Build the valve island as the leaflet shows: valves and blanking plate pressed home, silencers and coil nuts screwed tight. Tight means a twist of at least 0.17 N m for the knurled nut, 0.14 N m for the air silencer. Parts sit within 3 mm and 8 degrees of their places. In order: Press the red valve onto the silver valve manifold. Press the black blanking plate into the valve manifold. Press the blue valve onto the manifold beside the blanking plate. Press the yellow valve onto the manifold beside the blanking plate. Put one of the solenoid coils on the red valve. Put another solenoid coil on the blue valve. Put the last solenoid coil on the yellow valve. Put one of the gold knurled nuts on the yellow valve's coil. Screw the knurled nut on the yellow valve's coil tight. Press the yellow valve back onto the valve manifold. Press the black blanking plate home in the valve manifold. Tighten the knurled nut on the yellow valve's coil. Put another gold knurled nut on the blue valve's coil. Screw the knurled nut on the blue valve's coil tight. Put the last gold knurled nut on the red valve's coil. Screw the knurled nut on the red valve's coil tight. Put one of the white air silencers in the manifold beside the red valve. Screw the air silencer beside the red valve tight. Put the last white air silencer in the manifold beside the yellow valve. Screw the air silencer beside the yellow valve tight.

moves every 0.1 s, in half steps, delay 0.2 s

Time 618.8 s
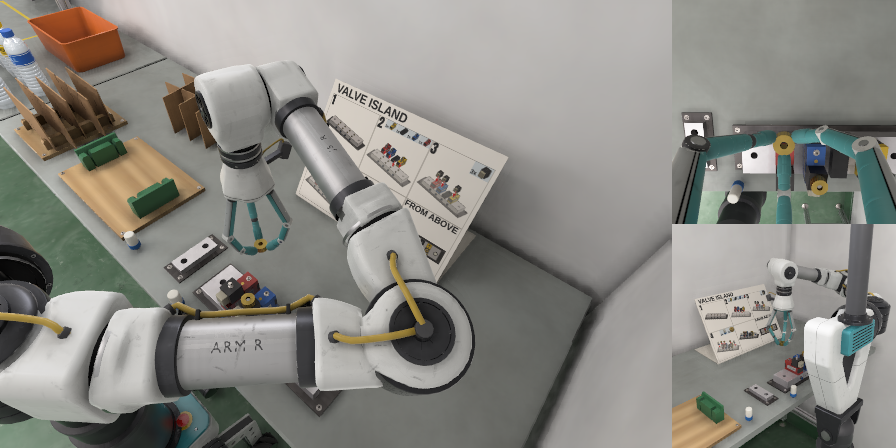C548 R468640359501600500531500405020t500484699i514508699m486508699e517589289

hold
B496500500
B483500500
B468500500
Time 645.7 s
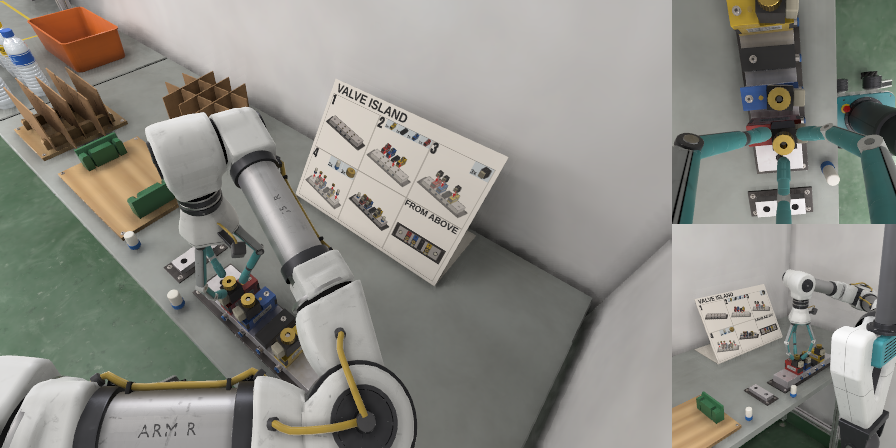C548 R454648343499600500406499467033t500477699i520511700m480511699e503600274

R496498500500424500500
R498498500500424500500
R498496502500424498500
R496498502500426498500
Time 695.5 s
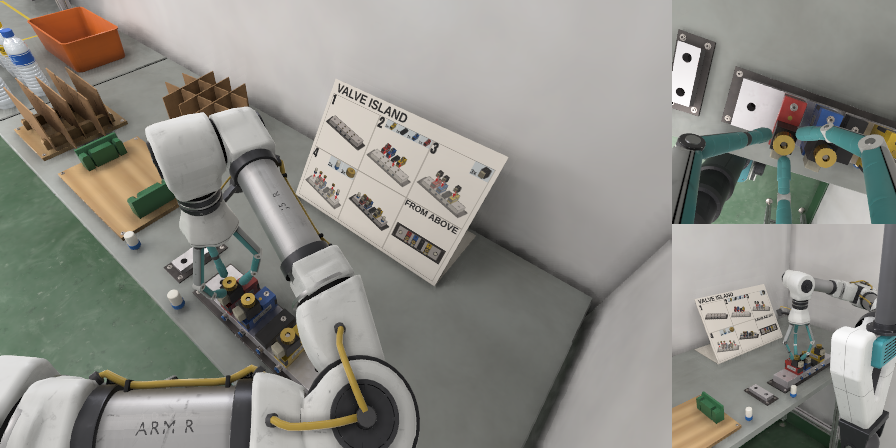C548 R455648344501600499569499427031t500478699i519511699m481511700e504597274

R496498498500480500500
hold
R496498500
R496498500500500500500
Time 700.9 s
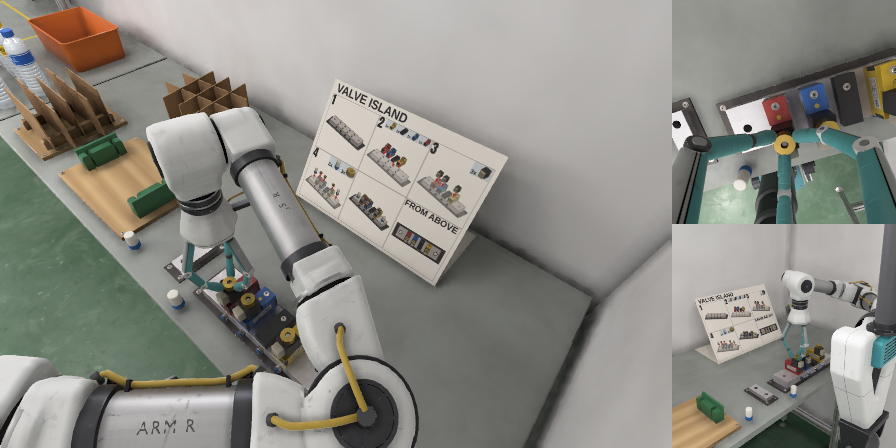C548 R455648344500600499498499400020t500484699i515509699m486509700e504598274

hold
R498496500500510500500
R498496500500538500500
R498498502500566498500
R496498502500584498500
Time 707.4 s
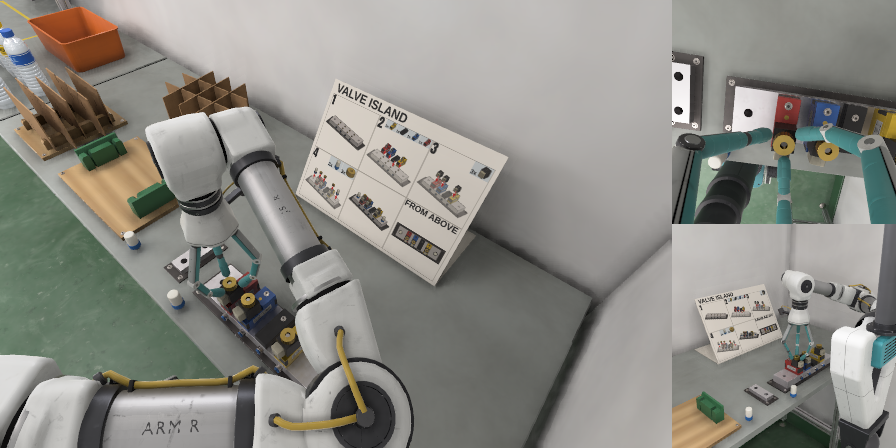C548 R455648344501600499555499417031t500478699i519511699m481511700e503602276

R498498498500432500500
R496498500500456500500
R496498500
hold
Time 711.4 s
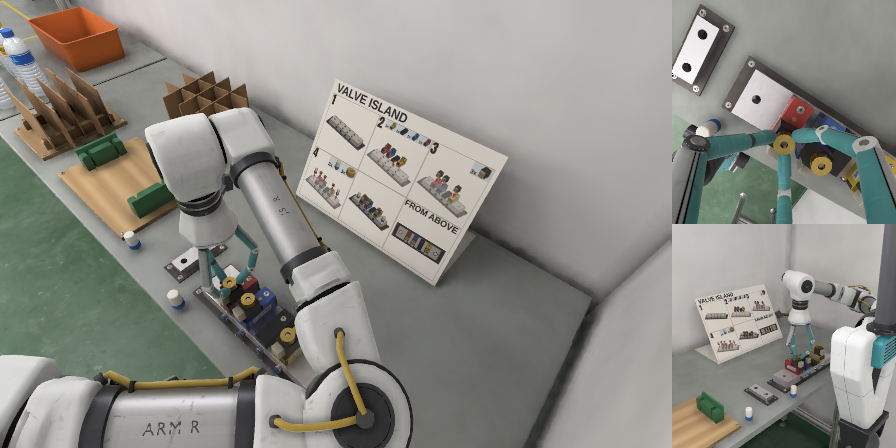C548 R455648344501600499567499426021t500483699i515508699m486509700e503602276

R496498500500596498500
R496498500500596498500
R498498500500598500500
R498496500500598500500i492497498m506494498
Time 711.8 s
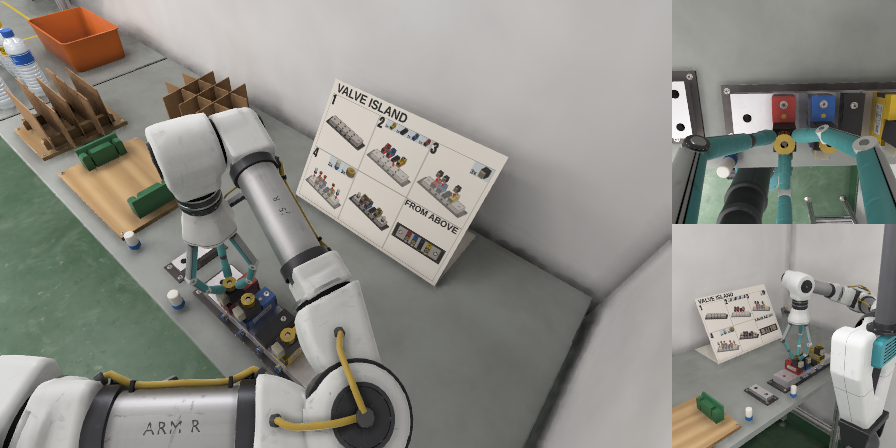C548 R455648343501600499515499401021t500483699i515508699m486509700e503602276

R498496502500598500500
R496498502500596500500
R496498502500596500500
R496498500500596498500
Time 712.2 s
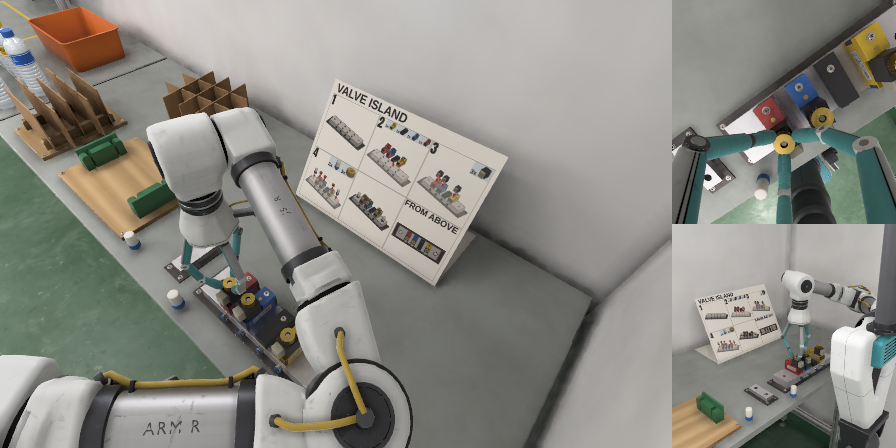C548 R455648343500600499456499410021t500483699i515508699m486508700e503602276

R496498500500598498500
R496498500500598498500
R498498500500598500500
R498498500500596500500
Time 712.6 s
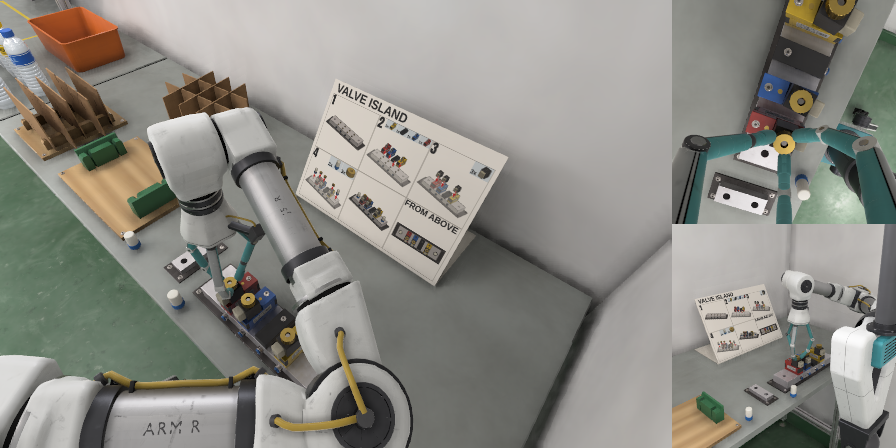C548 R454648343499600499413499450021t500483699i515508699m486508700e503602276

R498498500500596500500
R498496502500598500500
R498496500500598500500
R496498500500588500500
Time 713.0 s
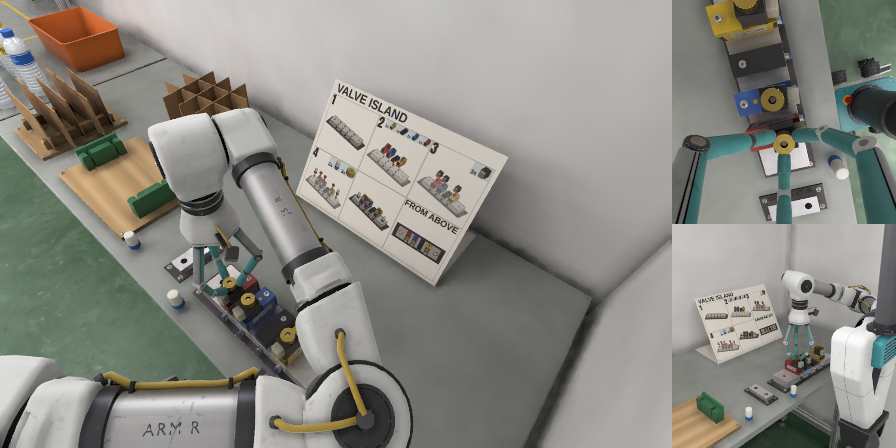C548 R454648343499600500400499508021t500483699i515508699m486508700e503602275

R496498500500558500500
hold
hold
hold
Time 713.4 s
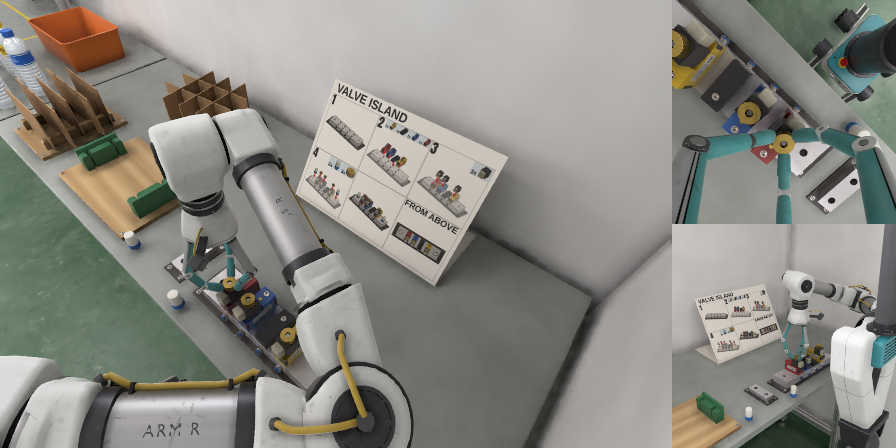C548 R454648343499600500415499552021t500483699i515508699m486508700e503603275

Ri493498498m506496498
Rt500502499i497499499m502498499
Rt500499500i501500500m499500500
Rt500499500i501501500m499501500
Rt500498500i501501500m499501500
Rt500498500i502501500m498501500
Rt500497500i503502500m497502500
Rt500498500m496502500
hold
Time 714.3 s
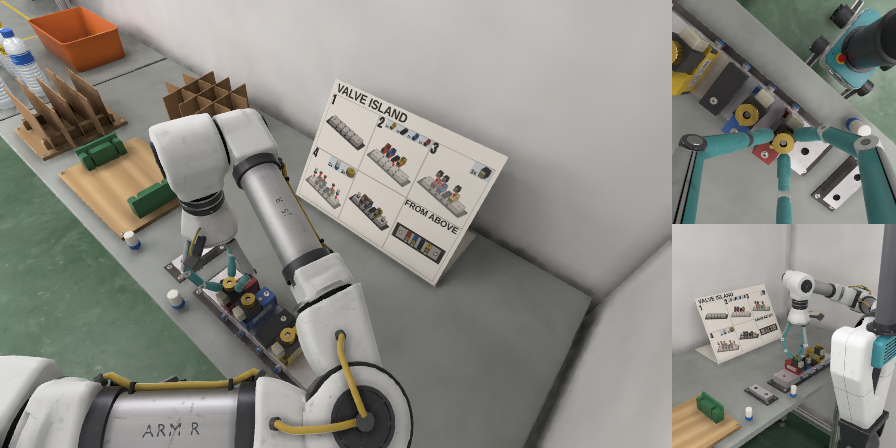C548 R454648344499600500415499553028t500479699i518509700m483510700e503603275

hold
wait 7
R498498500500492500500
R498498498500470500500
R498498498500446500500
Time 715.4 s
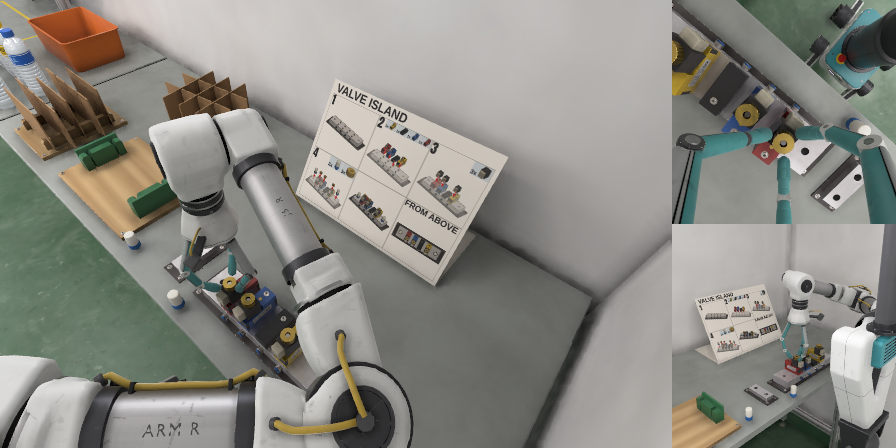C548 R454648343499600500415499552032t500478699i520511700m481511700e503603275

R496498498500430500500
R496498500500426500500
R496498500500424500500
R498498500500426500500
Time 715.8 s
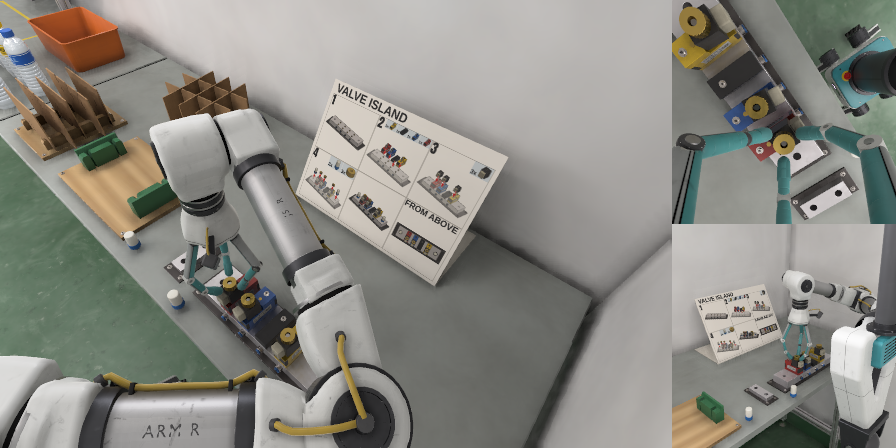C548 R454648343498600500402498517032t500478699i520511700m481511700e503603275

R496498500500424500500
R496498500500424500500
R496498500500424500500
R498498500500426500500
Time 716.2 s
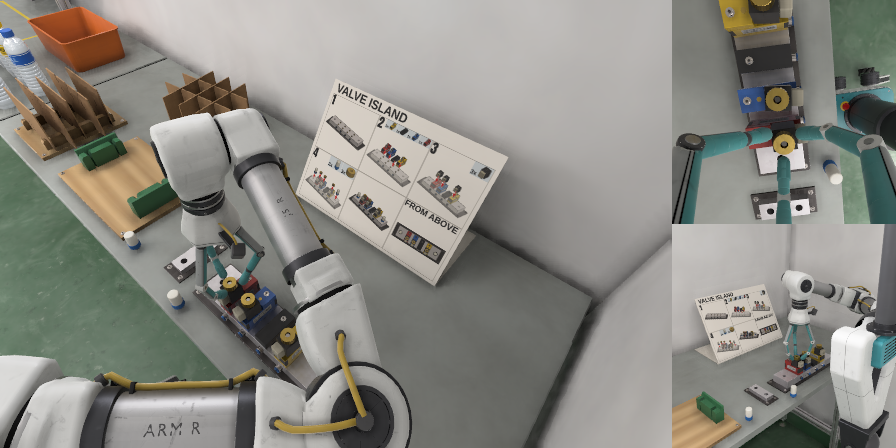C548 R454648343498600499404498471032t500478699i520511700m481511700e503604276

R498498500500426500500
R498498500500426500500
R496498500502424500500
R496498498502424500500
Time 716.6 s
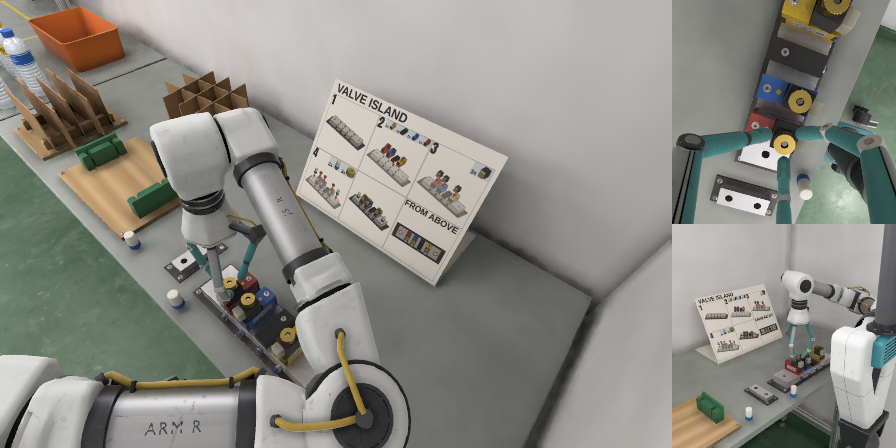C548 R455648343499600498427498431032t500478699i520511700m481511700e503604276

R496496498500424500500
R498496498500426498500
R498498500500426500500
R496498500500426500500
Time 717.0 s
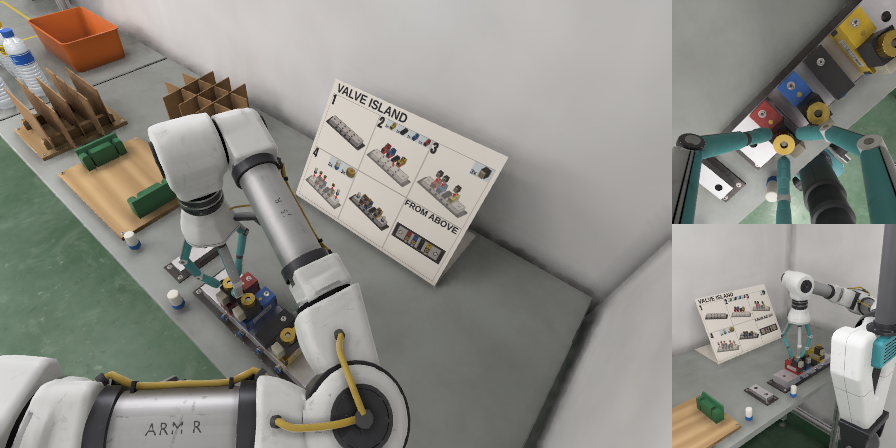C548 R455648343500600498466498406032t500478699i520511700m481511700e503604277

R496498500500424500500
R496498500500424500500
R496498500500424500500
R496498500500426500500
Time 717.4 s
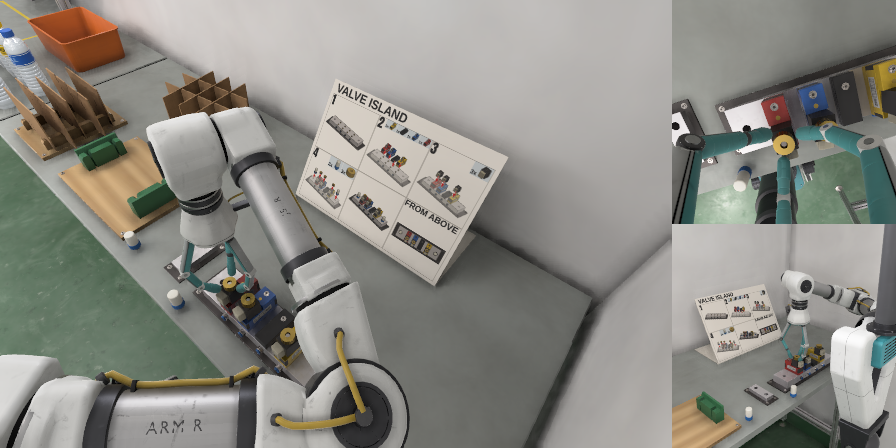C548 R455648344500600498512498401032t500478699i520511700m481511700e503605277

R496498500500426500500
R496498500500426500500
R498498500500424500500
R498498500500424500500
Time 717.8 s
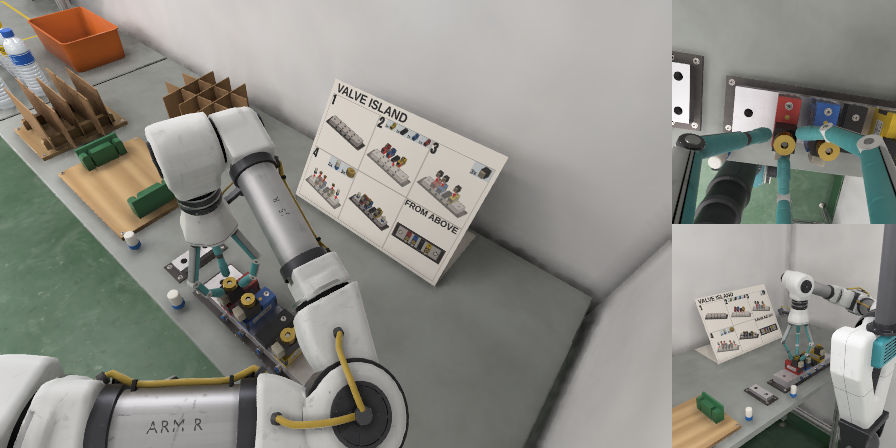C548 R455648344501600499555498416032t500478699i520511700m481511700e503605277

R498498500500432500500
R496498500500456500500
hold
hold
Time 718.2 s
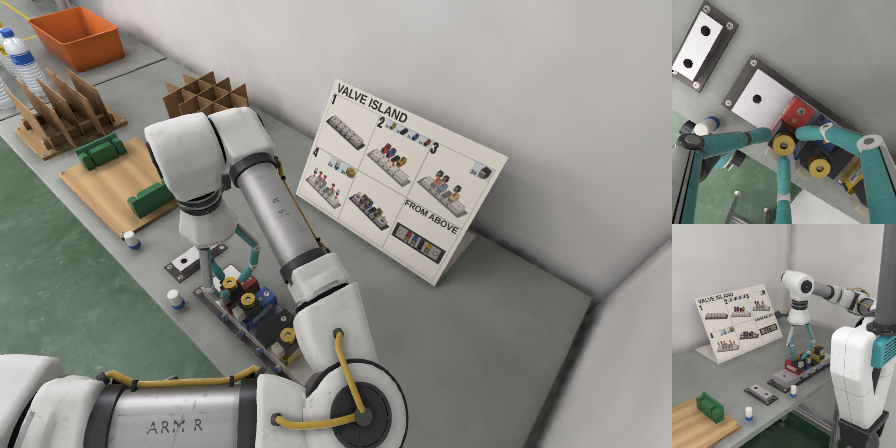C548 R455648344501600499584498445032t500478699i520511700m481511700e503606277

hold
R498498498
hold
hold
hold
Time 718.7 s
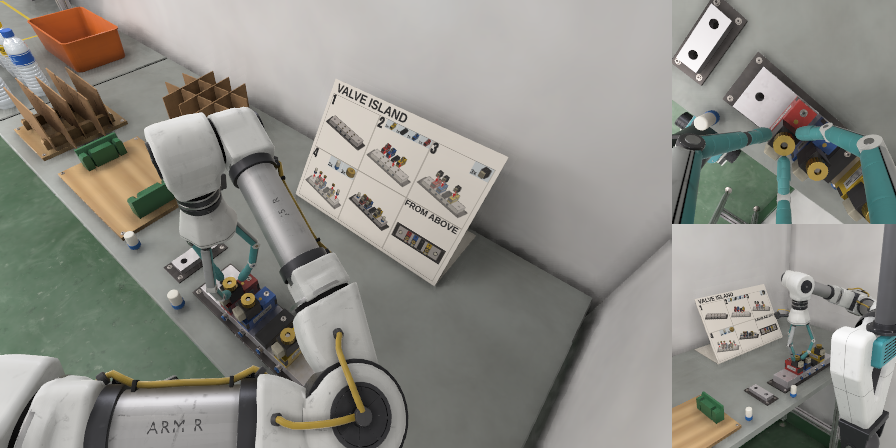C548 R455648344501600499585498447032t500478699i520511700m481511700e503606277

Rt500501500i498500500m502499500
Rt500505500i495498500m505497500
Rm505497500
Rt500505500i495497500m505497500
Rt500500501i495497500m501500500
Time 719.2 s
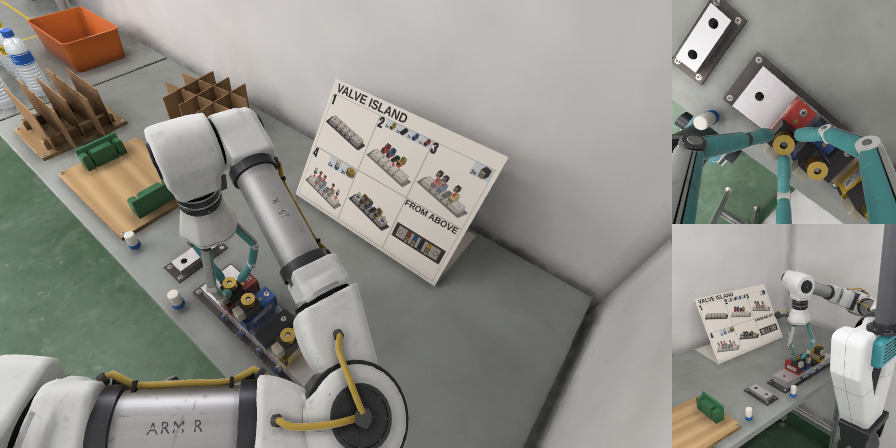C548 R455648344501600499585498447023t500482699i516509700m484509700e503606277

Rt500502500i497498499m504498499
Rt500506498i492496497m509495497
R496498500
Rm509495497
Ri493496497
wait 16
R496498500500510500500
R496498500500540500500
R496498500500570500500
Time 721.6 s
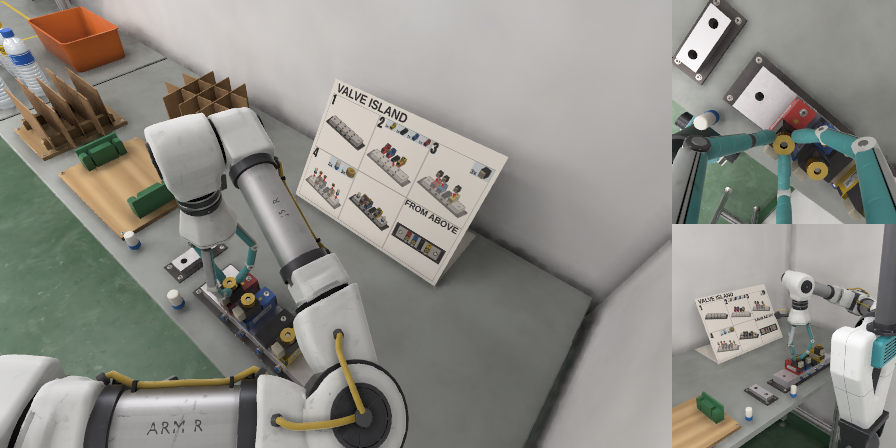C548 R455648344501600499585498447020t500483699i514508699m486509700e503606277

R498496500500590500500
R498496500500596498500
R498498500500596498500
R496498500500596498500
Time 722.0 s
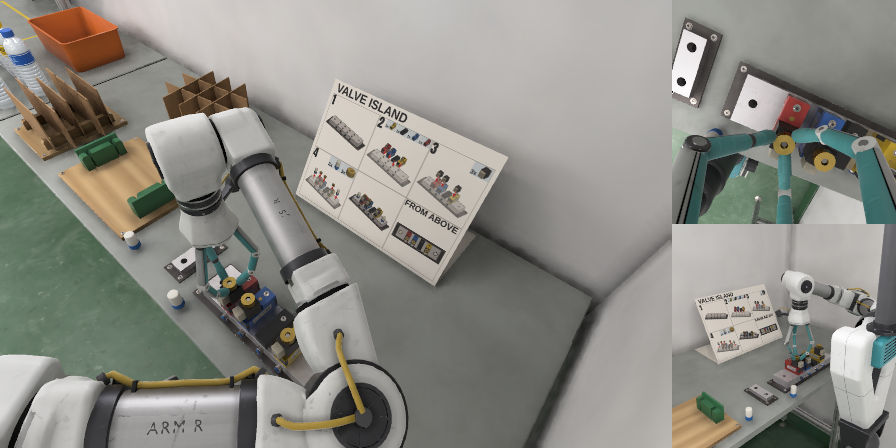C548 R455648344501600499556499417021t500483699i515508700m486509700e503606277

R496498500500596500500
R496496500500598500500i491497497m507493497
R498496500500598500500
R498496500500598498500
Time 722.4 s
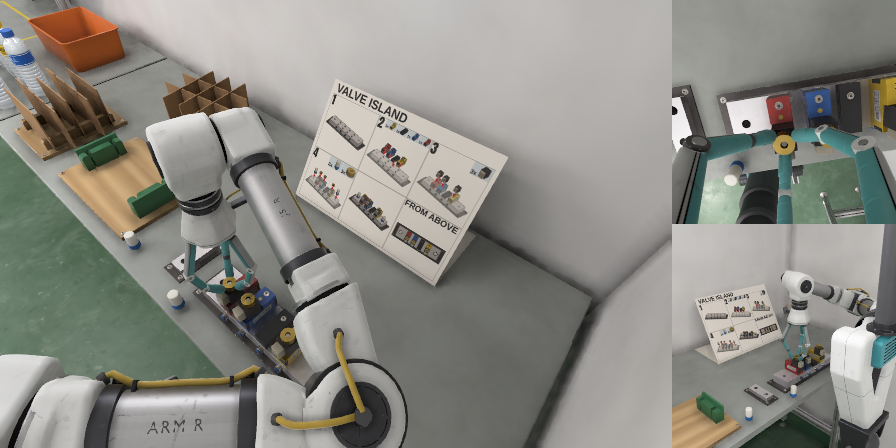C548 R455649343500600498500498400021t500483699i516507700m487510700e503606277

R496498500500598498500i490499497m506491497
R496498500500598498500
R496498500500596500500
R496498500500596500500t500506498i489500497
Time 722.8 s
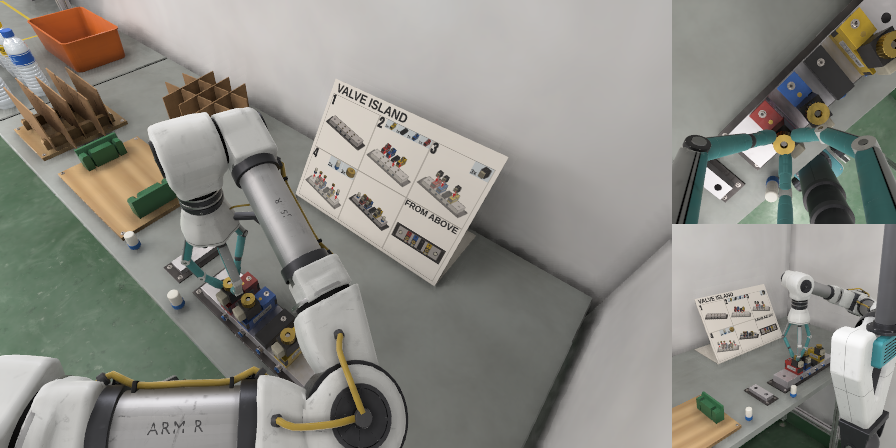C548 R455648343500600498443498418020t500483699i515507699m487509700e503606277

R496498500500480500500
Ri489502498m504489497
Ri492497498
hold
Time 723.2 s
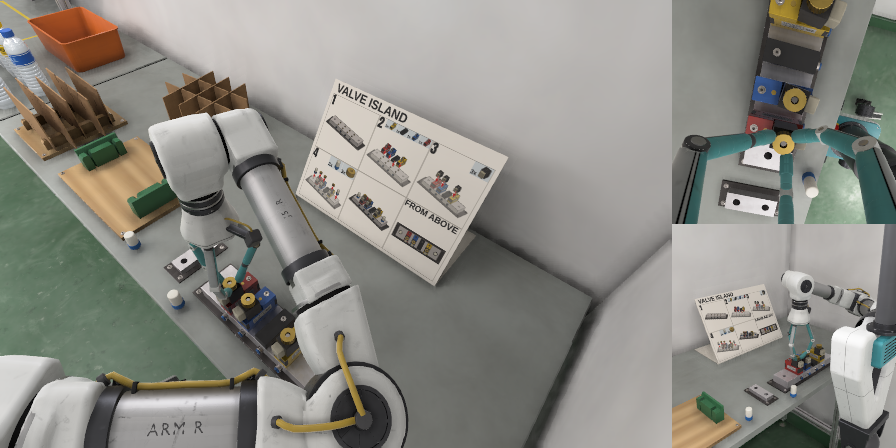C548 R454648343499600498423498436020t500483699i513510699m487509700e502606277

Ri494493498m506493497
Rt500504498i496495498m504496498
Rt500501500i499499500m501499500
Rt500499500i500501500m499500500
Rt500499500i501501500m498500500
Rt500498500i501501500m498501500
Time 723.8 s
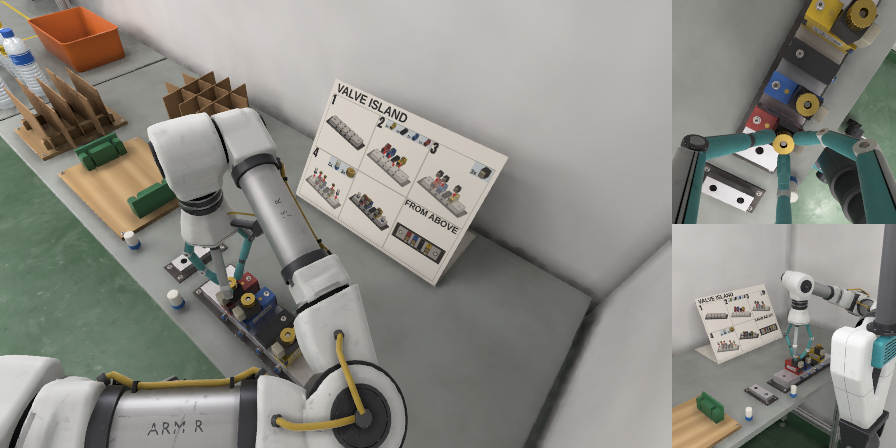C548 R454648343499600498433498426024t500481699i514512700m484508700e502606277

Rt500497500i502501500m498501500
Ri503502499m497502500
hold
Ri503499500m498502500
R498498498
Rt500499500
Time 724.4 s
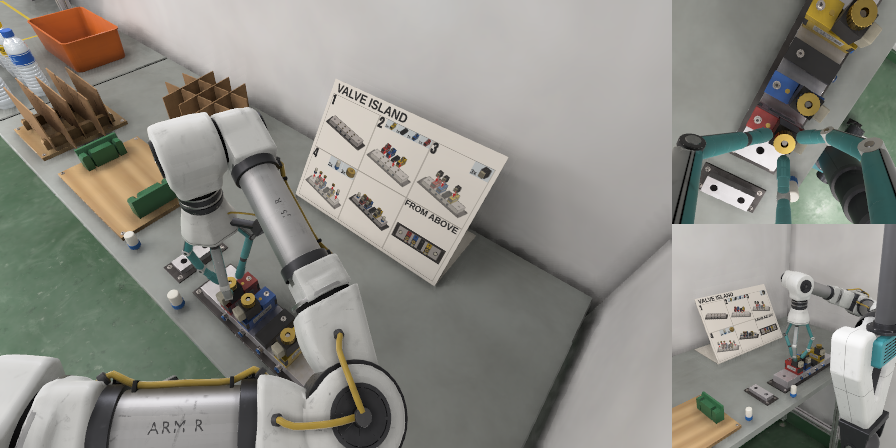C548 R454648343499600498433498426030t500479699i517514699m481510700e502606277

Ri501499500
hold
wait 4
R496498500500492500500
R496498500500470500500
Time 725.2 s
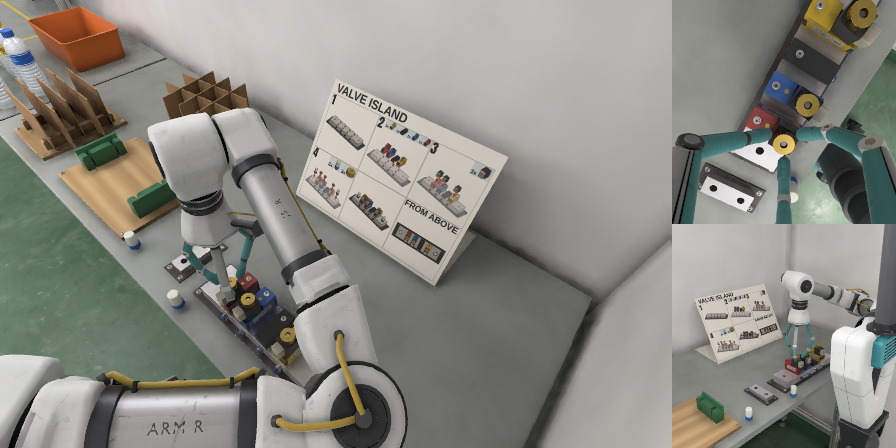C548 R455648343499600498433498426032t500478699i519512699m480511700e502606277

R496498500500446500500
R496498500500430500500
R498498500500426500500
R498498500500424500500
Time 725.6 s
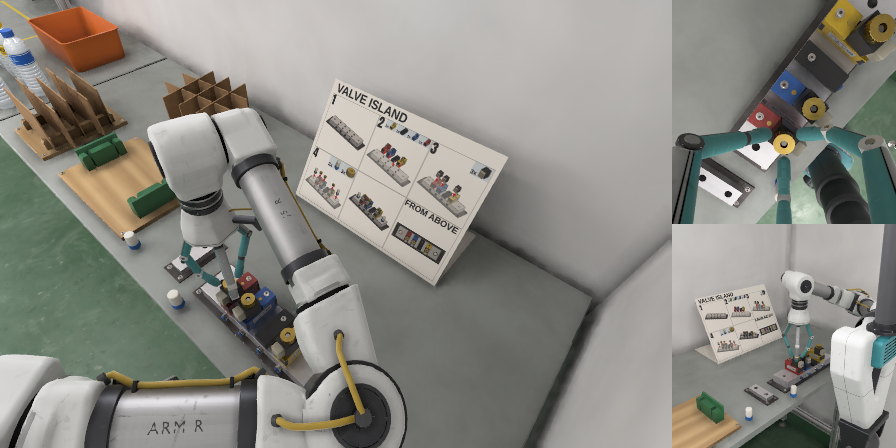C548 R454649343500600498454498411032t500478699i519512699m480511700e502606277

R498498500500424500500
R496498500500424500500
R496498500500426500500
R496498500500434500500
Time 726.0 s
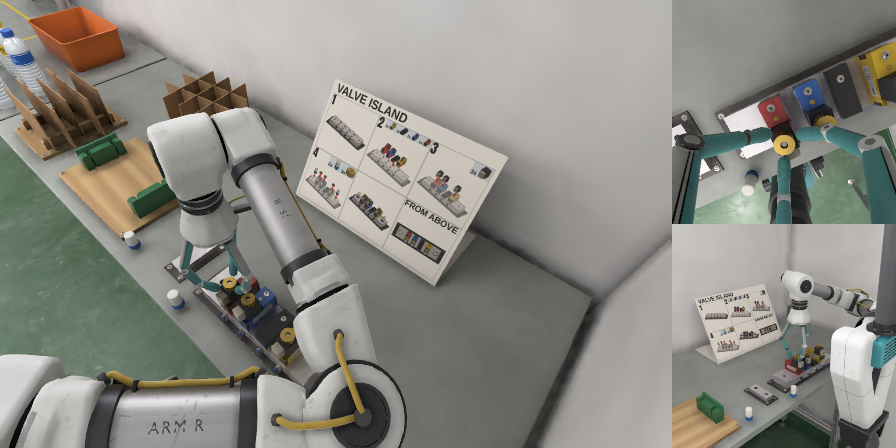C548 R455649344500600498500498400032t500478699i519512699m480511700e502607278

R498498500500456500500
hold
hold
hold
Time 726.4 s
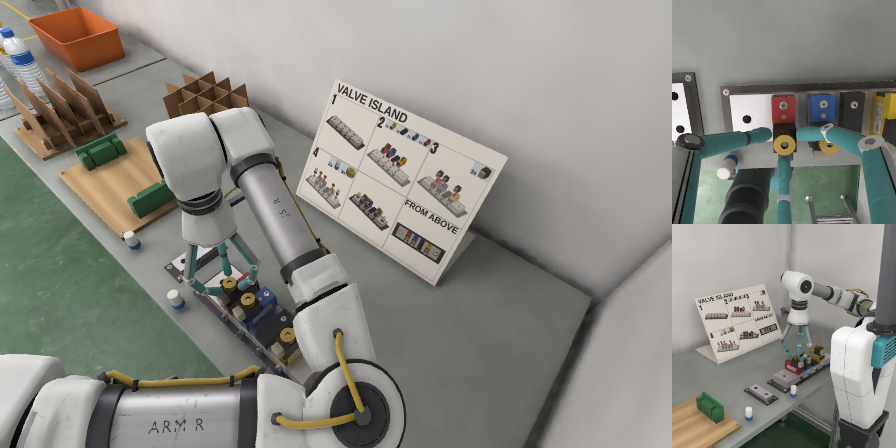C548 R455649344501600498530498405032t500478699i519512699m480511700e502607278

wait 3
Rt500503500i497498500m504498499
Rt500505500i496497500m505497499
Rm505497500
Rt500505500i496498500m504498500
Rt500505500i496498500m499500500
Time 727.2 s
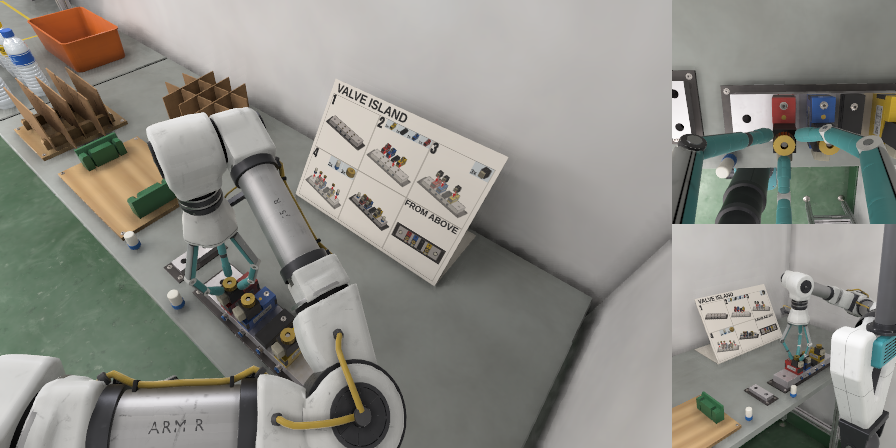C548 R455649344501600498530498405024t500482699i516509699m484509699e502607278

Rt500501500i499499500m502499500
Rt500504498i494496497m507496497
Rt500505498i493496497m509494497
hold
R496496500
Ri493496498
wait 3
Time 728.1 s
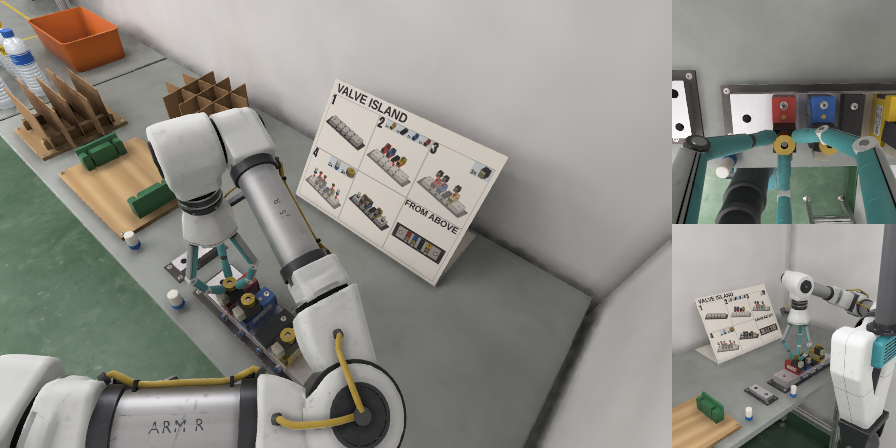C548 R455649344501600498530498405021t500484699i515508699m485509699e502607278

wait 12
R496498500500502500500
R496498500500510500500
R496498500500520498500
R498496500500524498500
R498496500500526500500
R498498500500526500500
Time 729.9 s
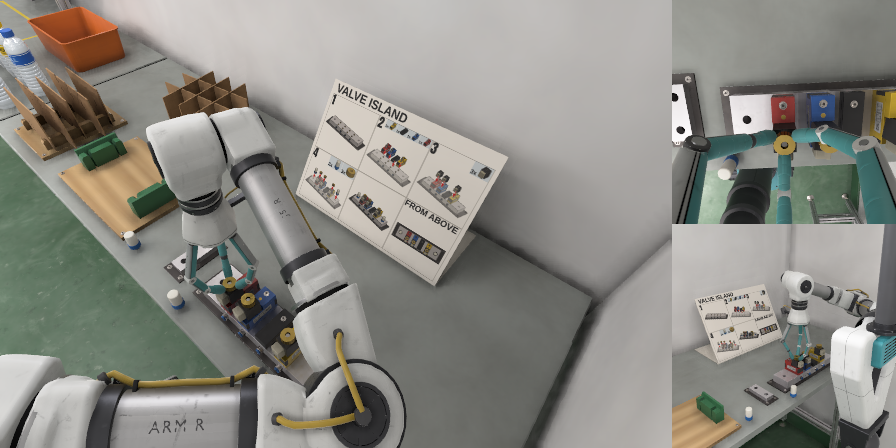C548 R455649344501600498523498403021t500484699i515508699m486509699e502607278

R498498500500528500500i492498497
R496498500500526500500
R496496500500526500500i491500498m506492498
R496496498500526500500
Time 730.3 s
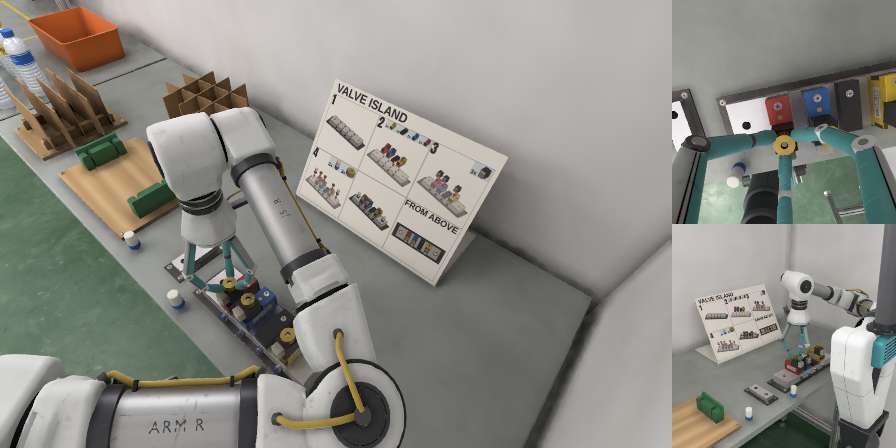C548 R455649344500600498507498400021t500484699i516506699m486510699e502607278

R496498498500526498500
R496498500500526498500
R498498500500526500500t500506498i490498497m507494497
R498498500500528500500i489497497m508493497
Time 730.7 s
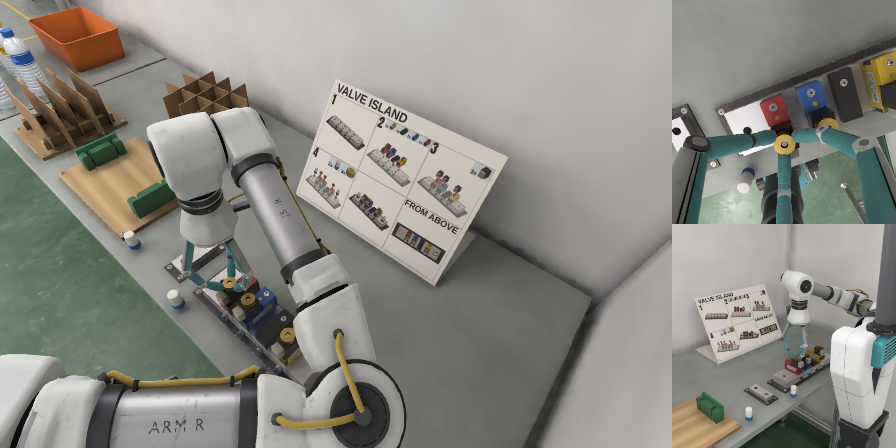C548 R455648343500600498491498400020t500484699i515508699m486508700e502607278

R498498500500528500500t500507498i488496496m508492496
R496498500500494500500m508491496
Ri487498496m508490496
Rm507490496
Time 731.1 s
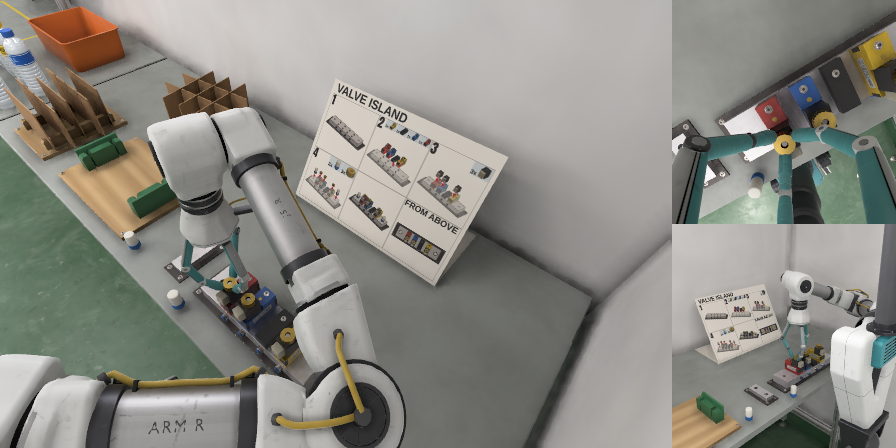C548 R455649343500600498475498403020t500484699i516507699m487510699e502607278

hold
hold
Rt500505499i492498498m505494498
Rt500501500i498500500m501499500
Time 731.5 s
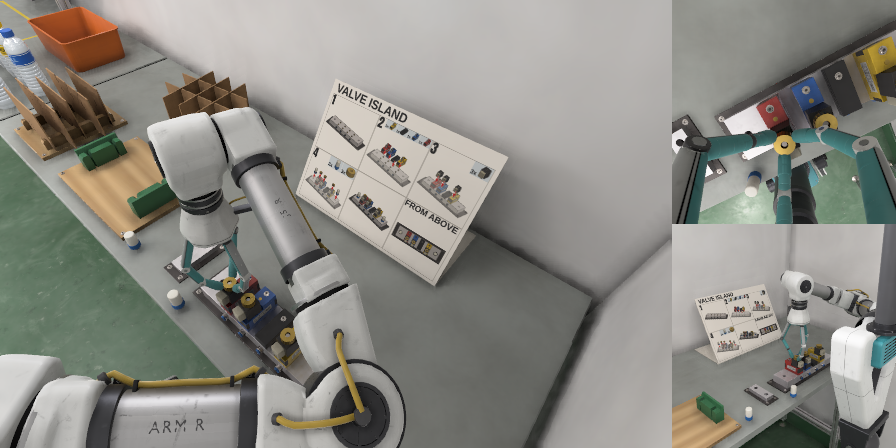C548 R455648344500600498483498401023t500483699i516508700m485510700e502607278

Rt500499500i501500500m499500500
Rt500499500i501501500m499501500
Rt500498500i501501500m498501500
Rt500497500i502502500m498501500
Rt500497500i502502500m497501500
hold
Rt500498500
Rm499500500
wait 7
R498496498
Re503486486
hold
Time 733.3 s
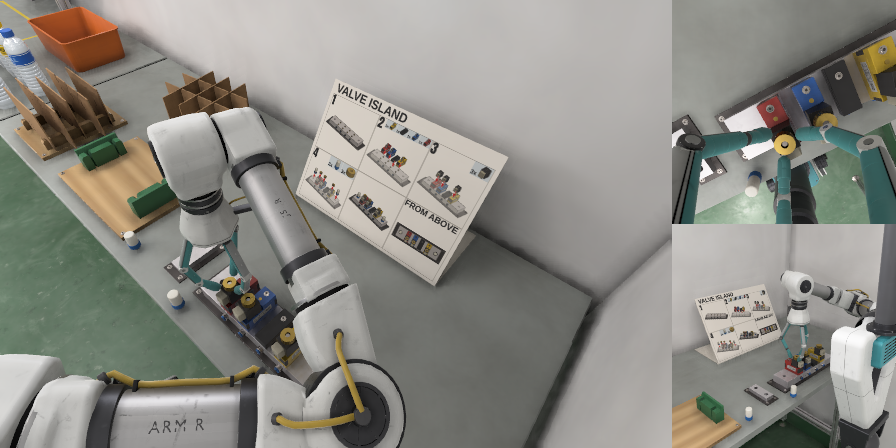C548 R455648344500600498483498401031t500478699i519511700m481511700e502607278

hold
hold
hold
hold
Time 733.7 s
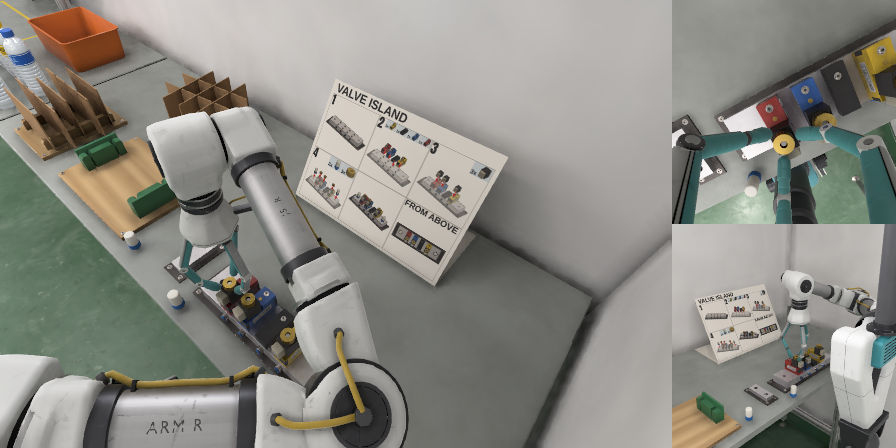C548 R455648343500600498483498401031t500478699i519511700m481511700e503605277

Rt500505500i495497500m505497500
hold
Rt500505500i495497500m505497500
Rt500505500i499500500m501499500
Rt500505498i493496497m506496497
Rt500509497i486492495m513492495
Rt500513495i481489492m518489492
